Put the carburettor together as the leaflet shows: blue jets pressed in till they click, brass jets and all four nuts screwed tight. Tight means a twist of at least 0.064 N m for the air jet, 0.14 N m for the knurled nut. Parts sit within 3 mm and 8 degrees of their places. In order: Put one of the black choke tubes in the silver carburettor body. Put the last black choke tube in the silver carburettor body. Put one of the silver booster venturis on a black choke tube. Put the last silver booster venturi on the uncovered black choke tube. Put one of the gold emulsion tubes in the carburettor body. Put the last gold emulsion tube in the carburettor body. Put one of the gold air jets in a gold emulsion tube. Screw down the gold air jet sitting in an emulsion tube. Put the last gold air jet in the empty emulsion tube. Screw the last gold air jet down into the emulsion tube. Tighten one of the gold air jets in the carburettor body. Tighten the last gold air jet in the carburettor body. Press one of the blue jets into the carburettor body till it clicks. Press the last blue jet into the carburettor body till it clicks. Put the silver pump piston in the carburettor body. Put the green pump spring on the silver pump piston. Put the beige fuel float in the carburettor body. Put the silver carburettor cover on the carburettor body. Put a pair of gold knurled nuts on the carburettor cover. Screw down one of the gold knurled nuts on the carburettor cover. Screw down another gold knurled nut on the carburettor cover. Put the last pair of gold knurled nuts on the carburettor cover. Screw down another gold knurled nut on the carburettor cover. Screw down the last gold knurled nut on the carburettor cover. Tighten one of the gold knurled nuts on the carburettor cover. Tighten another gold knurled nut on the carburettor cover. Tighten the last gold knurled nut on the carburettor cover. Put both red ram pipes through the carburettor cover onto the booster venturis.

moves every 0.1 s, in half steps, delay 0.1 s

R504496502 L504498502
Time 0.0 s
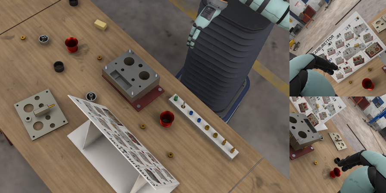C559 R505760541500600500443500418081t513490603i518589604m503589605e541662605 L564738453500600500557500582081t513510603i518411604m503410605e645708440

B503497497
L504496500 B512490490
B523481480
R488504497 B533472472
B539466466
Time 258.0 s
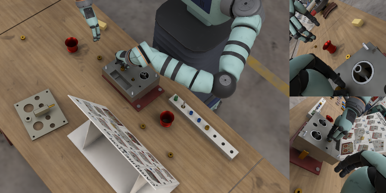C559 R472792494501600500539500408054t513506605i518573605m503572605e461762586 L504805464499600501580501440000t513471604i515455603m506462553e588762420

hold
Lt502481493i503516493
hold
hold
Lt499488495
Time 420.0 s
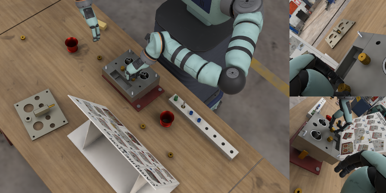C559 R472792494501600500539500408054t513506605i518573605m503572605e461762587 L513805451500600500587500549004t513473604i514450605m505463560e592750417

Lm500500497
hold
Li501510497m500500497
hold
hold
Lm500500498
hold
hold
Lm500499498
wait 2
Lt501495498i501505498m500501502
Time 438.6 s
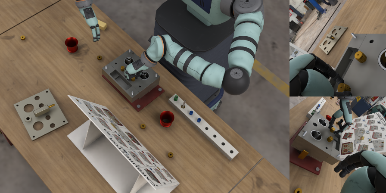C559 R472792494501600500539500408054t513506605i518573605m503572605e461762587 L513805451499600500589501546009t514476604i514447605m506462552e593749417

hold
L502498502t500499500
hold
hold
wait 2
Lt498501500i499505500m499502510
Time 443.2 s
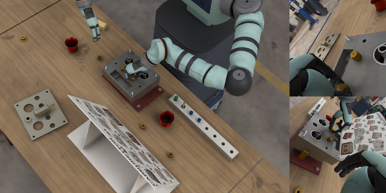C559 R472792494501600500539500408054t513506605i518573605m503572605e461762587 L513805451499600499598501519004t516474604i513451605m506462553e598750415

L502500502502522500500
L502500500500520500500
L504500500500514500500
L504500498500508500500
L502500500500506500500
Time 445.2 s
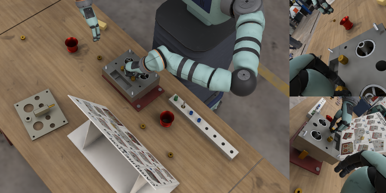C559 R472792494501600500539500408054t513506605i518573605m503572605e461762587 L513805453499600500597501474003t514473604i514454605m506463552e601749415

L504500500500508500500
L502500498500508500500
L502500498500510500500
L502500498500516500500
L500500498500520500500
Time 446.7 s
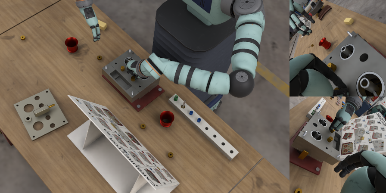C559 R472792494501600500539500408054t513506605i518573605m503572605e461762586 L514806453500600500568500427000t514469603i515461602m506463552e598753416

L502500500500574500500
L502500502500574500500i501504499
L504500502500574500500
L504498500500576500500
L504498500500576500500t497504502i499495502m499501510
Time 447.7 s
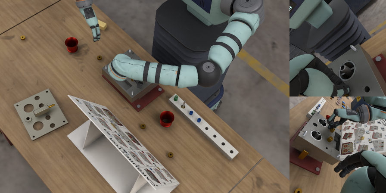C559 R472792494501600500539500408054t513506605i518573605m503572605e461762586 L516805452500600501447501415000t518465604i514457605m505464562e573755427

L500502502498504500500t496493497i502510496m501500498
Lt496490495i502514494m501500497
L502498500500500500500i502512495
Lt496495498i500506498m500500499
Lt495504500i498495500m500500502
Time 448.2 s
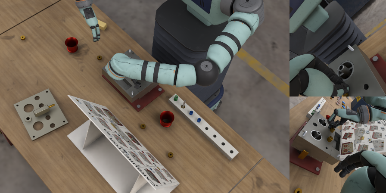C559 R472792494501600500539500408054t513506605i518573605m503572605e461762587 L516806452500600501446501416000t517463603i514460605m506464560e572755427

Lt495511501i498485502
Lt495511501i498487500m500500502
Lt495512501i499488500
Lt494513502i499491500
L498498500t494514502i500497500
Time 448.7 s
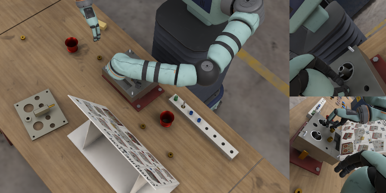C559 R472792494501600500539500408054t513506605i518573605m503572605e461762587 L516805452500600501446501416000t517467602i513446605m506464562e573755427

Lt493515503i500500501
Lt492516502i500502500
Lt491518503
Lt490519503
Lt489520503
Lt489521502
Lt488521501
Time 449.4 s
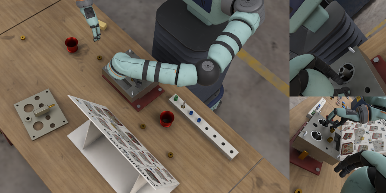C559 R473792494501600500539500408054t513506605i518573605m503572605e461762586 L517805453500600501446501416002t516469603i513446605m506464562e573755427

Lt488522501
Lt487524501
hold
Lt486525501
Lt486526501
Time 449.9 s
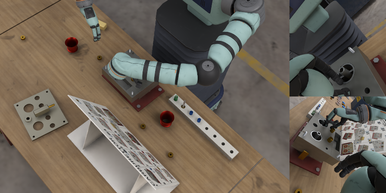C559 R473792494501600500539500408054t513506605i518573605m503572605e461762586 L517805453500600501446501416003t515470603i513446605m506464562e573755427

Lt485527500
Lt485527500
L492498497t484527500
Lt484527500
Lt484528499
Lt483528499
hold
Lt483529499
L489498495500496500500t482529499
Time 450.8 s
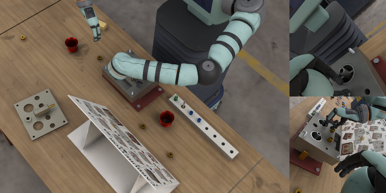C559 R473792494500600500539500408054t513506605i518573605m503572605e461762586 L517805453500600501447501415004t515472604i513446605m506464562e573755427

L487498493500474500500
L483498492500452500500t482530498
L498500500500508500500
L502500500t481532498
hold
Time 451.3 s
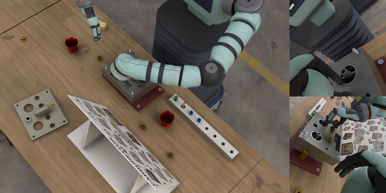C559 R473792494500600500539500408054t513506605i518573605m503572605e461762586 L518805453500600501452501412008t513476604i513446605m506464562e574756426

hold
hold
L492500497500506500500t483532495i500495500
L492500497500508500500t483538493i500490500
L490500497500508500500t484538493
L490500497502510498500t484534493
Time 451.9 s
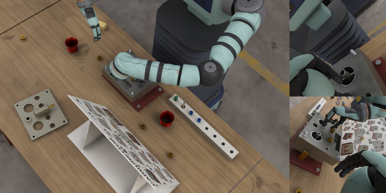C559 R473792494500600500539500408054t513506605i518573605m503572605e461762586 L518805453500600500449500414030t506494605i513440605m506464562e573756427

L498498500500510498500t506493501
L506494503498510502500t513478505
L508494503500508502500t513476504
L506496501500508500500t508484501
L502498500500508500500t504492500
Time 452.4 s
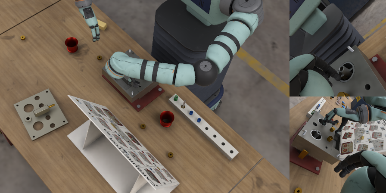C559 R472792494501600500539500408054t513506605i518573605m503572605e461762587 L516805453501600501442501419028t510490604i513436605m506464562e572755428

hold
Lt502497500
Lt501497500
hold
hold
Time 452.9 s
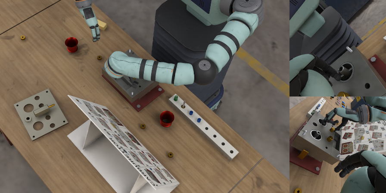C559 R472792494501600500539500408054t513506605i518573605m503572605e461762587 L516805453501600501439501420024t513486605i513436605m506464562e571755428

Lt501497500
Lt501496500
hold
hold
hold
hold
Lt500496499
hold
hold
hold
Lt499496500
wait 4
L502496500500488500500
L498496500500466500500
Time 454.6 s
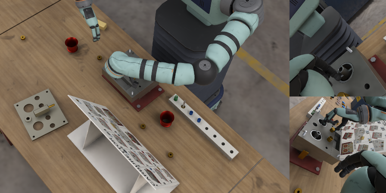C559 R472792494501600500539500408054t513506605i518573605m503572605e461762587 L516805453501600501441501420023t513485605i513436605m506464562e572755428

L498498498500450500500
L498498496500446502500
L500498496500446502500t500499499
L500496496500446500500t501501500
L500496496500446500500t501503500
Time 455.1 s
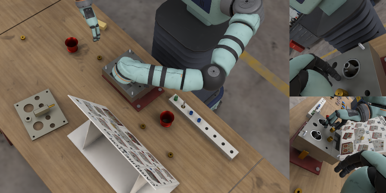C559 R472792494501600500539500408054t513506605i518573605m503572605e461762587 L515805452500600500484500401019t512482604i513436605m506464562e581757422

L502498496502446502500
L502498498502446502500t500502500
L502496500500448500500
L502496500500448500500
L502498500500446502500
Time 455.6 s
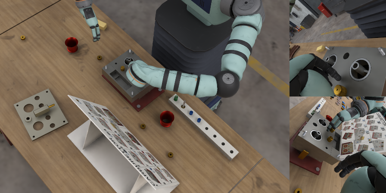C559 R472792494501600500539500408054t513506605i518573605m503572605e461762587 L515805451500600500534500406022t513485604i513436605m506464562e593758418

L502498500500446502500
L502498502500446502500
L500498502500446500500
L500496502502448500500
L502496502500448502500
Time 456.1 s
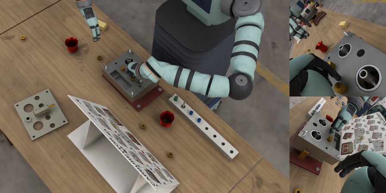C559 R472792494501600500539500408054t513506605i518573605m503572605e461762587 L515805451500600500577500436022t513485604i513436605m506464562e601755415

L502498504500446502500
L502496502500446500500
L502496502500446500500
L500498502500446500500
L500496500500458500500
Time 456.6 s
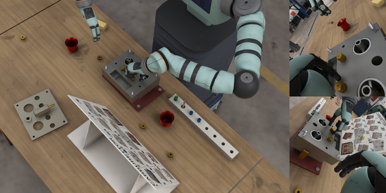C559 R472792494501600500539500408054t513506605i518573605m503572605e461762587 L515805452499600500598501481022t513485604i513436605m506464562e603751415

L500496500500480502500
hold
L502498502500500500500
hold
hold
hold
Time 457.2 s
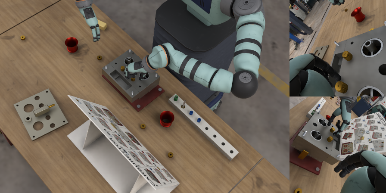C559 R472792494501600500539500408054t513506605i518573605m503572605e461762587 L514805452499600500600501495022t513485604i513436605m506464562e602752415

hold
Lt500495500i500504500
hold
Li500504500
Lt500496500i500504500
Li500504500
Lt500497500i500504500
Lt500497500i500504500
Lt500497500i500504500
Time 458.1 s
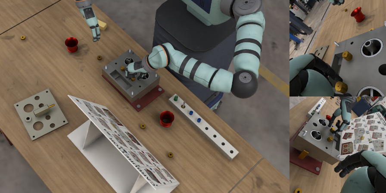C559 R472792494501600500539500408054t513506605i518573605m503572605e461762587 L514805452499600500600501495010t513477604i513444605m506464562e602752415

Lt500497500i500499500
Lt500497500
Lt500497500
Lt500497500
Lt500497500
Lt500497500
Lt499497500
Lt499497500
Lt500497500
Lt500496500
L502500500t500498499i500504499
Lt500495498i500507499m500500498
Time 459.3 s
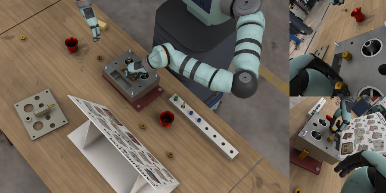C559 R472792494501600500539500408054t513506605i518573605m503572605e461762587 L515805452499600500600501495003t513469604i513443605m506464562e602752415

L502502502t500496498i500506499m500500497
Lt500497499i500504499
Lt500496499i501505499m500500497
L504500500t500494498i501506498m500500497
Lt501493498i502507498
Lt501492497i502509498m500500497
L502500500t501491497i501510498
Li501510497m500500498
Lt501490497i501510497m500500498
Li501511497m500499498
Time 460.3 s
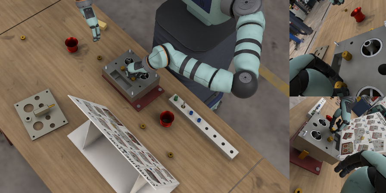C559 R472792494501600500539500408054t513506605i518573605m503572605e461762587 L514805452499600500600501495001t513468604i513445605m506463553e602752415

hold
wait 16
L502502500500514500500
L504502500500542498500
L504500500500560498500
L502500500500564500500
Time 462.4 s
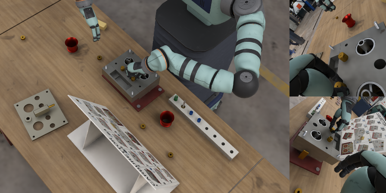C559 R472792494501600500539500408054t513506605i518573605m503572605e461762587 L515805452500600500595500469000t515467604i513446605m506462553e603751415

L502502502500564502500t498492497
L504500502500564500500
L504500500500562500500t496491496i502510497
L500500500500564500500
L500500502500570500500t498492497
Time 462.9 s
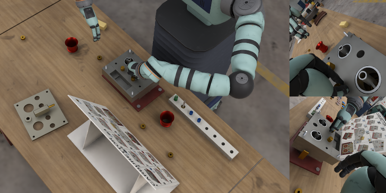C559 R472792494501600500539500408054t513506605i518573605m503572605e461762587 L515806452499600501561501421000t516464603i514450604m506462553e598755416

L500500500500574500500
L500500502500574500500
L500500504500574500500t498495498
L500498502500574500500
L502498502498574500500
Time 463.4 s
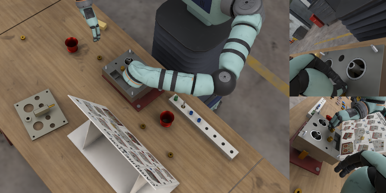C559 R472792494501600500539500408054t513506605i518573605m503572605e461762586 L515806451500600502496502400000t517460602i514454603m506462553e583758421

L502500502498576500500
L502500502498574498500
L500500502498554498500
L500500502498526500500
hold
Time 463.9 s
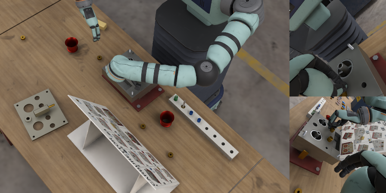C559 R472792494501600500539500408054t513506605i518573605m503572605e461762587 L515806451501600501447501415000t518460601i514454602m506462553e572756428

hold
L502498500500500500500i500502500
Lt496505501i500497501m500500502
Lt496517503i499488502m500501506
Lt495525503i498483503
Lt495527503i498482502
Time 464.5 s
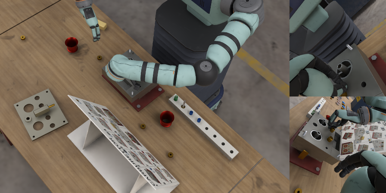C559 R472792494501600500539500408054t513506605i518573605m503572605e461762587 L516806451500600501446501416000t517462601i514450603m506463556e572756428

Lt494529503i499484502
Lt494522500i500492500m499500504
Lt495517499i500499500
Lt496513499i500503500
Lt499501500m500500501
